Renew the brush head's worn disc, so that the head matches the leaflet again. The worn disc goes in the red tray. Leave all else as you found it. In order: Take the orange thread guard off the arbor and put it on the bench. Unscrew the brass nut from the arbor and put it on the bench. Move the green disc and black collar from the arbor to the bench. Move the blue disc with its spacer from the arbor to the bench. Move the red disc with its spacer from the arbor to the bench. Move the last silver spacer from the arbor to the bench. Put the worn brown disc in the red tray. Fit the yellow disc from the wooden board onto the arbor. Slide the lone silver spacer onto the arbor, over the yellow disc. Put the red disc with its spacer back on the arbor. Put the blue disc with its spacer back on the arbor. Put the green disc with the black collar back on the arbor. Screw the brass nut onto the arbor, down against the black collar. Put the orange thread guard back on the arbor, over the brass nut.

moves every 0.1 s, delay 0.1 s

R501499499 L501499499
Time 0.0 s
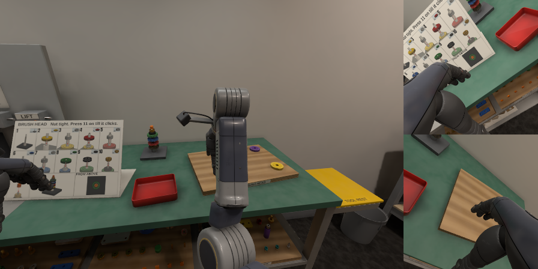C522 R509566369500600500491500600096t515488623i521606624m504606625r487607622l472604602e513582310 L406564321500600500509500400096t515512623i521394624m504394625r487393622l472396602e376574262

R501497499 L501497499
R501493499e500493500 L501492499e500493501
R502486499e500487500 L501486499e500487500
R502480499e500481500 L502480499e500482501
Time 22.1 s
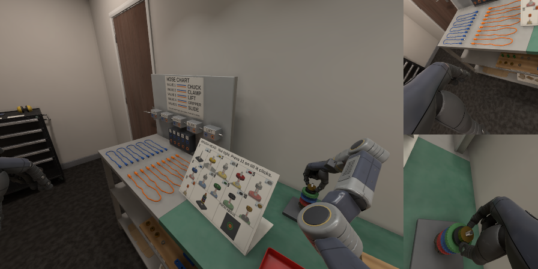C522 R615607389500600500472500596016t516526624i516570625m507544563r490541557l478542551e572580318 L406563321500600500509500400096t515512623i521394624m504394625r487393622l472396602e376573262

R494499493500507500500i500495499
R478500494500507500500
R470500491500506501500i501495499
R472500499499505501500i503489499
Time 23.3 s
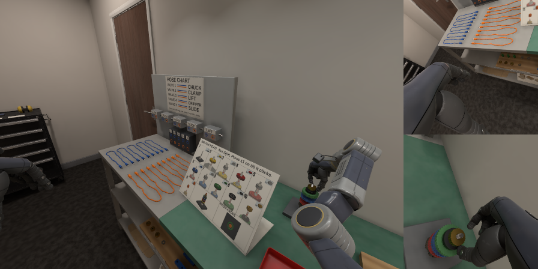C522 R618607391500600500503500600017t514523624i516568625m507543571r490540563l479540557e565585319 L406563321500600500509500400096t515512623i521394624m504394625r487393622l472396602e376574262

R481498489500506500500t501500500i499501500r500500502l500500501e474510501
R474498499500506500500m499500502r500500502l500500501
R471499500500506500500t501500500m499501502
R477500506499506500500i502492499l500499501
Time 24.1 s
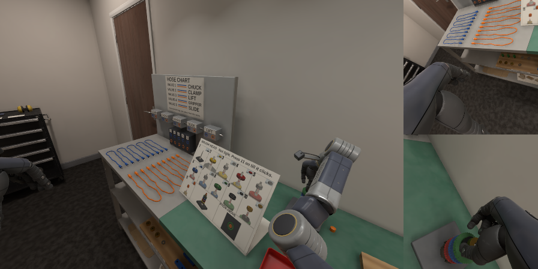C522 R609607394500600500522500598015t515525624i516568625m506543574r490540566l478539559e556587320 L406563321500600500509500400096t515512623i521394624m504394625r487393622l472396602e376573262

R530500493501507500500
R524501488500507500500t491505499
R508501476500505500500t491511498
R490501478500503500500t498504499
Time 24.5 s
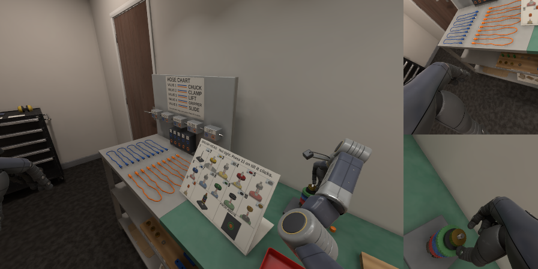C522 R618607389500600500533500594017t515523624i515569625m506543574r490540566l478539559e558589319 L406563321500600500509500400096t515512623i521394624m504394625r487393622l472396602e376574262

R481499495t501501500e481506499
R476498506t502499501
R473498506
R479499510500499500500i502492499
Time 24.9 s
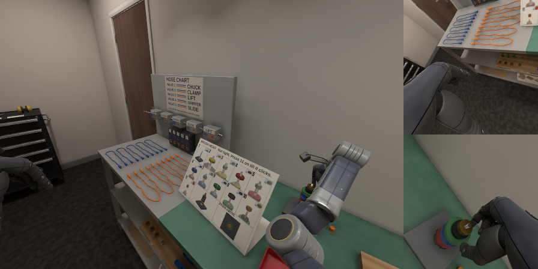C522 R611607387500600500536500593020t514525624i513577626m506543574r490540566l478539559e550591318 L406563321500600500509500400096t515512623i521394624m504394625r487393622l472396602e376573262

R496499521i502489499
R511498519i501496500
R520499502i499500500
R524500492i499501500
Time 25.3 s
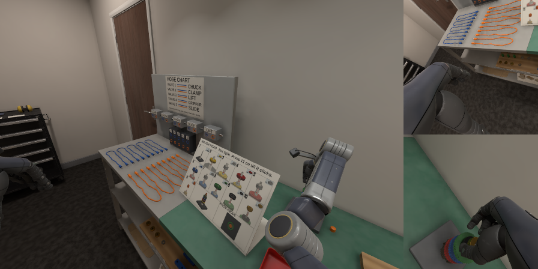C522 R610606394500600500535500594015t515525625i516567625m506543574r490540566l478539559e554588319 L406563321500600500509500400096t515512623i521394624m504394625r487393622l472396602e376573262

R528500492
R523500487t491505499
R508501476t491511498
R491501479t497505499e482511498
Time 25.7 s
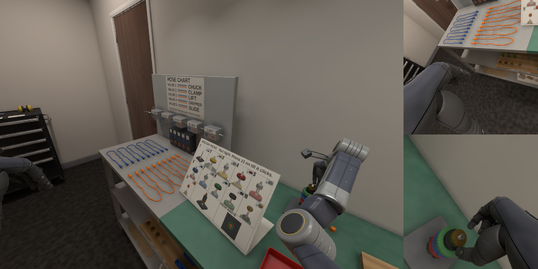C522 R618606389500600500535500594018t515523625i515568625m506543574r490540566l478539559e558589319 L406563321500600500509500400096t515512623i521394624m504394625r487393622l472396602e376573262

R481499496t501501500
R476498506
R473499505t502499500i501499500
R479500510i502493499
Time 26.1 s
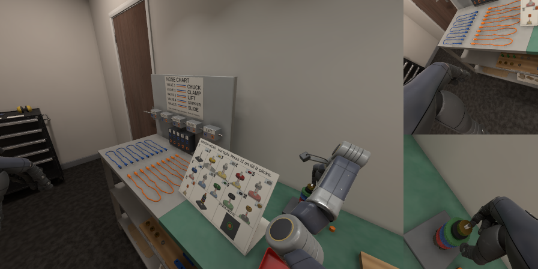C522 R612606387500600501536499593019t514525624i514575626m506543574r490540566l478539559e552590319 L406563321500600500509500400096t515512623i521394624m504394625r487393622l472396602e376573262

R496499521i502490499
R511498519i500496500
R520500502i499500500
R524500492
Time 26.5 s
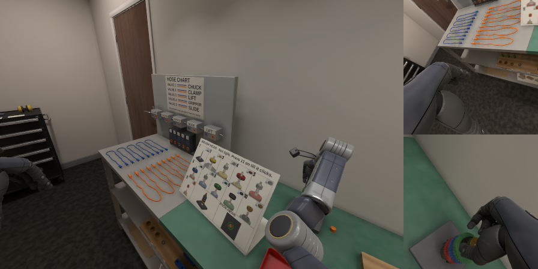C522 R610606394500600500535500594015t515525624i516568625m506543574r490540566l478539559e554587319 L406563321500600500509500400096t515512623i521394624m504394625r487393622l472396602e376573262

R528500492i500501500
R519500493t490505499
R497501492t490512499
R484501493t496509499
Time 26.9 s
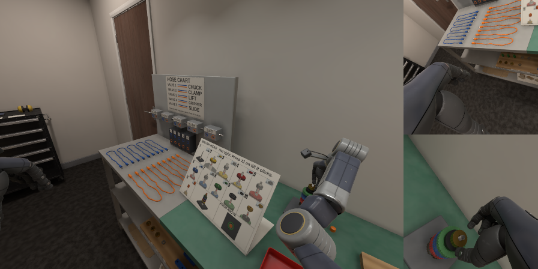C522 R618606392500600500535500594021t516520625i515569625m506543574r490540566l478539559e560586320 L406563321500600500509500400096t515512623i521394624m504394625r487393622l472396602e376573262

R488499496t501502500
hold
Rt503500500
Rt503500500
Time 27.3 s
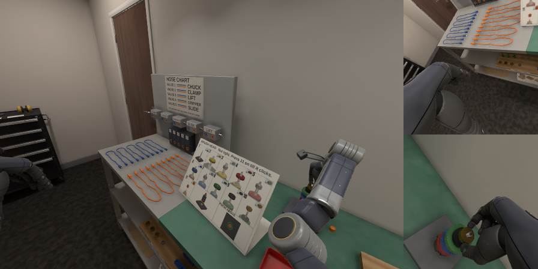C522 R613606390500600500535500594015t513526624i515569625m506543574r490540566l478539559e555589319 L406563321500600500509500400096t515512623i521394624m504394625r487393622l472396602e376573262

R505500493500502500500
R510500482500504500500e497503499
R505500484500506500500t500499500
R492499499500507500500
